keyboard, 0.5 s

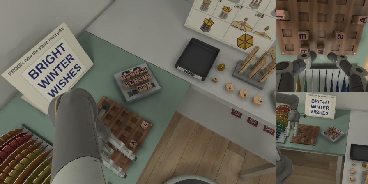R -107 691 172, 6 100 -4, 85 -7 -52, 25, tips 0 -25 176, 30 125 157, 0 23 178, -30 125 157. Camera 749, 4 87 49, 100 -5 0

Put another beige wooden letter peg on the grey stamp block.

> a2 f19 w1
